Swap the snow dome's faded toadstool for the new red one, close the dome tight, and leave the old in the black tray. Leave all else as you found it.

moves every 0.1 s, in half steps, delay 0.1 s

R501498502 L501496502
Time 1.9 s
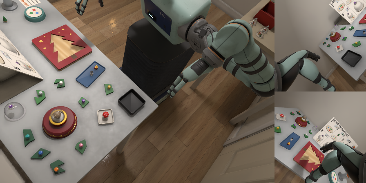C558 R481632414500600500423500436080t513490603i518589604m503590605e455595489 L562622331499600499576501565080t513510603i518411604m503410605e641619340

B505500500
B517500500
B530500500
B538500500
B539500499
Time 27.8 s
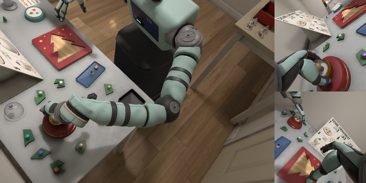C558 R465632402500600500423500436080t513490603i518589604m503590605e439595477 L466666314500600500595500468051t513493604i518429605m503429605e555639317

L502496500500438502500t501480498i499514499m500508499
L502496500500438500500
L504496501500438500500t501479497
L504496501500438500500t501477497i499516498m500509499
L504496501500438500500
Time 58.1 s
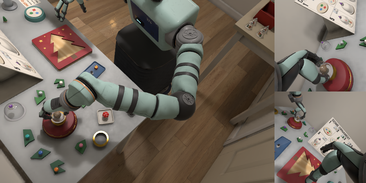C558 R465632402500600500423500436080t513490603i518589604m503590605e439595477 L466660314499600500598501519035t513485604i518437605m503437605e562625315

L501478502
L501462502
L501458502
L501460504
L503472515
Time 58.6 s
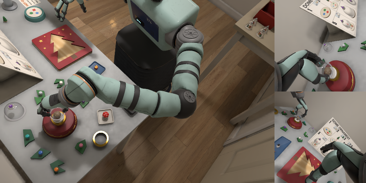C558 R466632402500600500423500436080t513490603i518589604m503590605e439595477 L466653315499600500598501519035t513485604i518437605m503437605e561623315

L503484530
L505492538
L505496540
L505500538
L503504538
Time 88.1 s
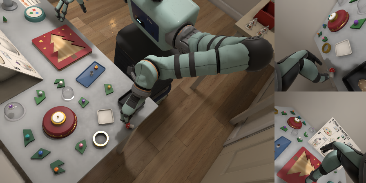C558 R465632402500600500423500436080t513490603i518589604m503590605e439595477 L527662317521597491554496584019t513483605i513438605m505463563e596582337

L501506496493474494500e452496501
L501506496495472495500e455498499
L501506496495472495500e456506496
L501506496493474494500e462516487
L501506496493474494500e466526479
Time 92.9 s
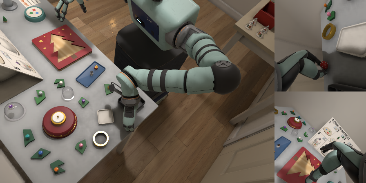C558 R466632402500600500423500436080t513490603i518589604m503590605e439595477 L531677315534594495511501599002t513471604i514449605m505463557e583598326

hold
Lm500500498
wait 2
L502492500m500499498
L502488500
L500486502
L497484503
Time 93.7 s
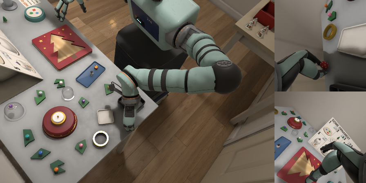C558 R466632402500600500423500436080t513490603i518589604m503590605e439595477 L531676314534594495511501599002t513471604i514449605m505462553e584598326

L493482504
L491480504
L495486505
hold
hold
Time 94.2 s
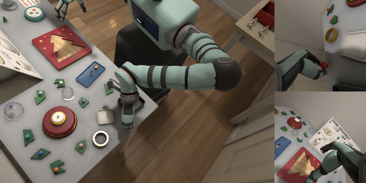C558 R465632402500600500423500436080t513490603i518589604m503590605e439595477 L529673315534594495511501599002t513471604i514449605m505462553e583596327

hold
L500494502504504509500
L499490504510510519500
L501488504513514522500
L503490503513514522500
L501490502513512522500
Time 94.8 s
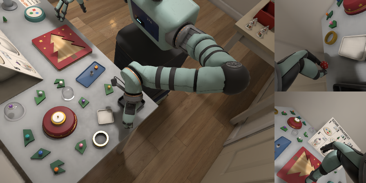C558 R466632402500600500423500436080t513490603i518589604m503590605e439595477 L528672316523597499518496598002t513471604i514449605m505462553e592598325

L499490504513512522500
L499490504513514522500
L501490502511514521500
L501490502511512521500
L499490504513512522500
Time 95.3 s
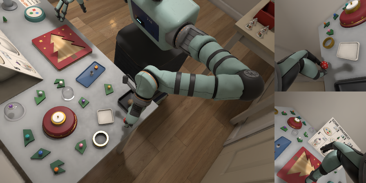C558 R466632402500600500423500436080t513490603i518589604m503590605e439595477 L528670316503599510532490594002t513471604i514449605m505462553e607604325

L499490504513512522500t502491498
L499490504513514522500
L499490504513514522500
L499490504513512522500
L501490504513512522500
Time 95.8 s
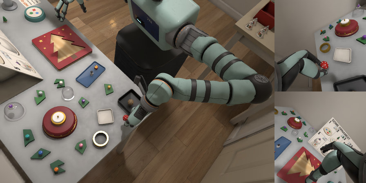C558 R466632402500600500423500436080t513490603i518589604m503590605e439595477 L527667317485596523546486588003t514471605i514449605m505462553e619609326

L501492504513514522500
L499492504513514522500
L499492504513512522500
L499492504511512521500
L499490504511512521500
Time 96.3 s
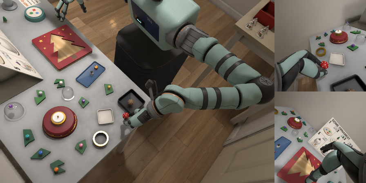C558 R466632402500600500423500436080t513490603i518589604m503590605e439595477 L526665318469588537559487579003t514471605i514449605m505462553e627614329

L497490503513512522500
L497492505513514522500
L497492503513514522500
L497492503513514522500
L497492505511512521500
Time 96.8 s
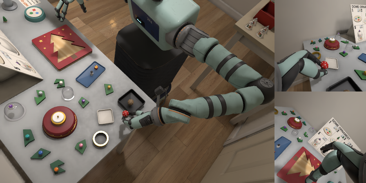C558 R466632402500600500423500436080t513490603i518589604m503590605e439595477 L525663319457573554572491569003t514471605i514449605m505462553e631617330

L499492506511512521500
L499492504513514522500
L499492506511512521500e492526490
L499494506507506514500
hold
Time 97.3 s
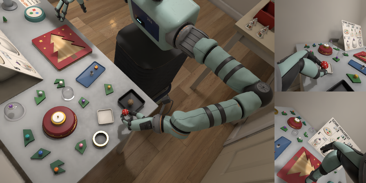C558 R466632401500600500423500436080t513490603i518589604m503590605e439595477 L524662320452558565580499560003t514471605i514449605m505462553e631622329

Lt500490497
hold
hold
hold
L501494504
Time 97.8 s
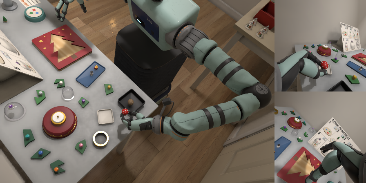C558 R466632402500600500423500436080t513490603i518589604m503590605e439595477 L524662320451557566580500560003t514471605i514449605m505462553e631623329

hold
hold
L481490504500504500500
L461486501500506500500
L457486498498506500500e458504471
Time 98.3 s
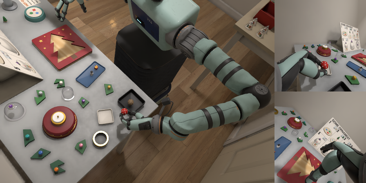C558 R466632402500600500423500436080t513490603i518589604m503590605e439595477 L520661320452556567582500558003t514471605i514449605m505462553e626622326

L460486497498506500500
L459484498500506502500
L457486500500506502500
L455488498500506500500
L455490498500504500500
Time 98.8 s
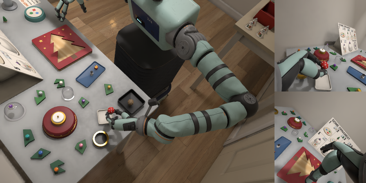C558 R466632401500600500423500436080t513490603i518589604m503590605e439595477 L510658319456556570585500553003t514471605i514449605m505462553e618628321

L455488498498504500500
L455486498498506500500
L457486498500506502500
L457488498500506502500
L457488498498506500500
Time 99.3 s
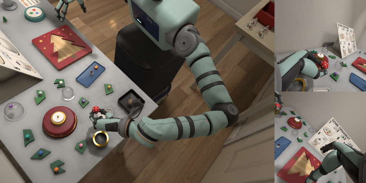C558 R466632402500600500423500436080t513490603i518589604m503590605e439595477 L497656317461556573588500548003t514471605i514449605m505462553e605637315

L457488498498504500500
L458488496
L460492497500500500500
L462494497
L462496497
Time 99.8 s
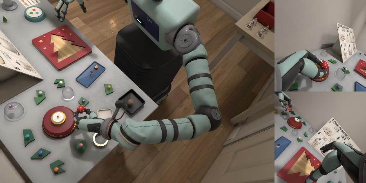C558 R466632402500600500423500436080t513490603i518589604m503590605e439595477 L484654316464557574590499544003t514471605i514449605m505462553e589641313

L462496497
L462494497
L462494497
L463496499
L469502501
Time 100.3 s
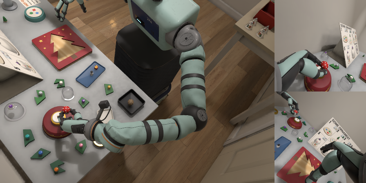C558 R466632402500600500423500436080t513490603i518589604m503590605e439595477 L474654314464557574590499544003t514471605i514449605m505462553e579642313

L479510501
L485512503
L485510501
L489506502
hold
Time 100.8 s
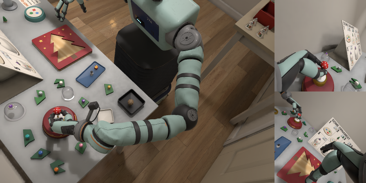C558 R466632402500600500423500436080t513490603i518589604m503590605e439595477 L467657314464557574590500544003t514471605i514449605m505462553e572645314

hold
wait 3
L502496500
hold
hold
L501502502502500500500
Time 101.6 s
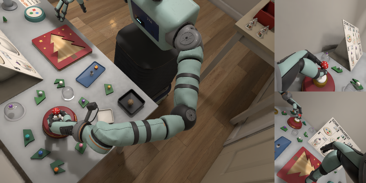C558 R466632402500600500423500436080t513490603i518589604m503590605e439595477 L466657314464557574590500544003t514471605i514449605m505462553e572645314

L501508502
L501510502504500501500
L501506502
L501504504502500500500
L501502504
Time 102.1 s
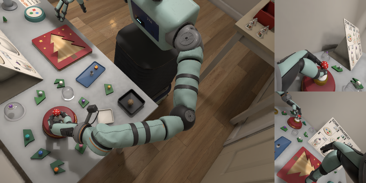C558 R466632402500600500423500436080t513490603i518589604m503590605e439595477 L467660314463555575590499544003t514471605i514449605m505462553e572647314

L501500502
L502498500500500498500
hold
hold
hold
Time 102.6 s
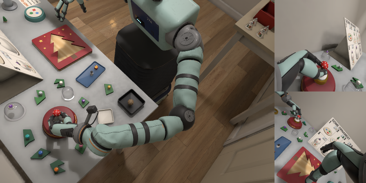C558 R466632402500600500423500436080t513490603i518589604m503590605e439595477 L467661314464554576590498544003t514471605i514449605m505462553e572647314

L501498502
L501500502
L501500502
L501500502
L501500502
L501500502
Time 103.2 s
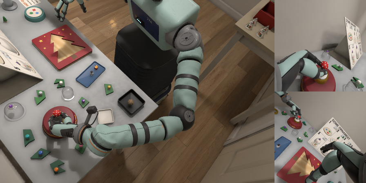C558 R466632402500600500423500436080t513490603i518589604m503590605e439595477 L467661314464554576590498544003t514471605i514449605m505462553e572647314

L501500502
L501500502
L501500502
L501500502
L501500502
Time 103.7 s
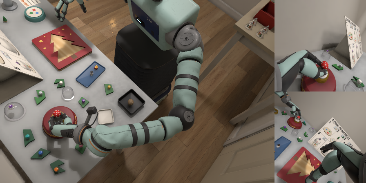C558 R466632402500600500423500436080t513490603i518589604m503590605e439595477 L467663314464554576590498544003t514471605i514449605m505462553e572648314

L501500502
L501500502
hold
L501500502
hold
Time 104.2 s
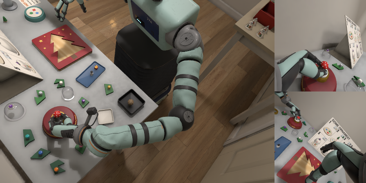C558 R466632402500600500423500436080t513490603i518589604m503590605e439595477 L467664314464554576590498544003t514471605i514449605m505462553e572649315

hold
L501498502t501488496i501511497
Lt501486494i501513495
L501500502i501514495
Lt501486495i502514495
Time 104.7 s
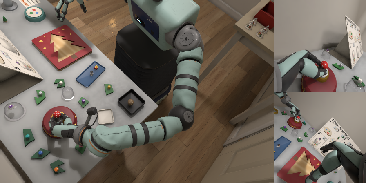C558 R466632402500600500423500436080t513490603i518589604m503590605e439595477 L467663314464554576590498544002t514470604i513449605m505462553e572649315

L502502500500500500500
hold
L501502502
L501502502
L501504502
hold
L501498502500500500500
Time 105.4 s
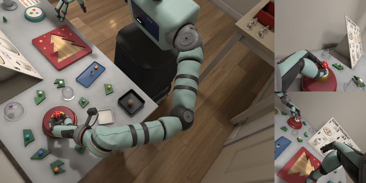C558 R466632402500600500423500436080t513490603i518589604m503590605e439595477 L467664314463554576590499544002t514470604i514449605m505462553e572649315

hold
hold
hold
L501498502
hold
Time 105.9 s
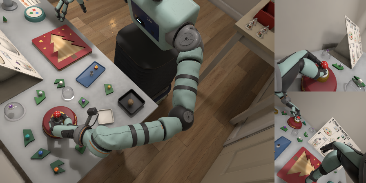C558 R466632402500600500423500436080t513490603i518589604m503590605e439595477 L466664314463554576590499544002t514470604i514449605m505462553e572649315

hold
L501496502
L501494502
hold
L501494502
L501494502
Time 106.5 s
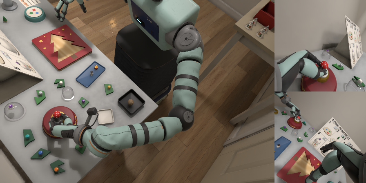C558 R466632402500600500423500436080t513490603i518589604m503590605e439595477 L466663314463554576590498544002t514470604i513449605m505462553e572649315

hold
hold
hold
hold
Lt500493498i501507498
Lt500501500i500501500
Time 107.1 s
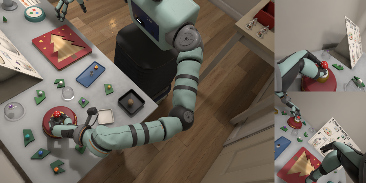C558 R466632402500600500423500436080t513490603i518589604m503590605e439595477 L466663314463554576590499544002t514470604i513449605m505462553e572649315

Li500499500
Lt500501500i500498500
Lt500501500i500498500
Lt500502500i500498500
Lt500503500i500497500
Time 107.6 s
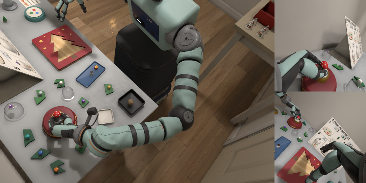C558 R466632402500600500423500436080t513490603i518589604m503590605e439595477 L466663314463554576590499544006t514473605i513446605m505462553e572649315

Lt500504500i500499500m500501503
Li500499500m500500505
Lt499502500m500500505
L501496502m500500504
L501494502m500500503
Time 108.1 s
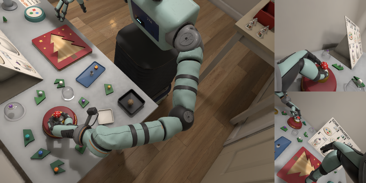C558 R466632402500600500423500436080t513490603i518589604m503590605e439595477 L466663314463554576590499544011t513477605i513444605m505463558e572649315

hold
Lm500500502
Lm500500502
hold
Lm500500501
Lt500495500i500505500m500500501
hold
Lt500495500i500506500
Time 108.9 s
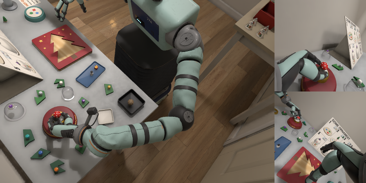C558 R466632402500600500423500436080t513490603i518589604m503590605e439595477 L466663314463554576590499544010t513476605i513445606m505463562e572649315

Lt500495500i500506500
Lt500499499i500502499
Lt500493498i501508497m500500499
Lt501486495i502514494m500500497
Lt501482494i503518493
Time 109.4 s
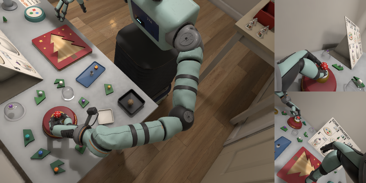C558 R466632402500600500423500436080t513490603i518589604m503590605e439595477 L466663314463554576590499544004t513472604i513449606m505463562e572649315

Lm500500497
Lm500500497
Lt502484493
Lm500500497
hold
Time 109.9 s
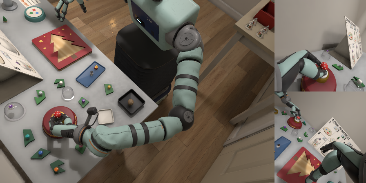C558 R466632402500600500423500436080t513490603i518589604m503590605e439595477 L466663314463554576590499544002t512471604i513450605m506463557e572649315

hold
Lt502484494m500500498
L501498502
hold
L501498502
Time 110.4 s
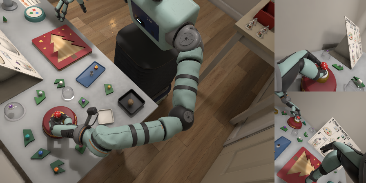C558 R466632402500600500423500436080t513490603i518589604m503590605e439595477 L466663314463554576590499544002t512471604i513450605m506463554e572649315

L501500502
hold
L501500502
hold
L502502500
hold
L501502502
L501504502
hold
L501504502
